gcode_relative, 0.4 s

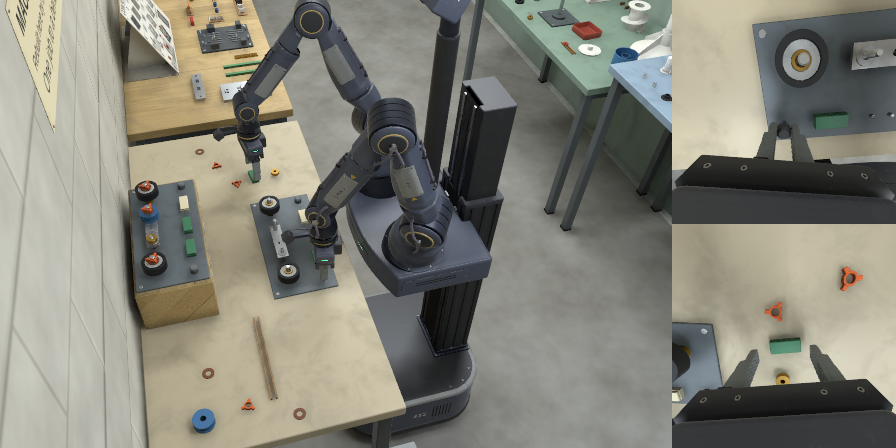R 407 -301 42, 0 0 -100, 13 -99 0, 72. L 301 145 40, 0 0 -100, -18 -98 0, 19. Camera 551 1184 1304, -18 -68 -71, -97 26 0

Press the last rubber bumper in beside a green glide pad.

T1 G91 G1 X0.8 Y-1.8 Z-22.5
T2 G91 G1 X1.1 Y-0.3 Z-11.0 A0.0 B0.0 C0.0 S1.5
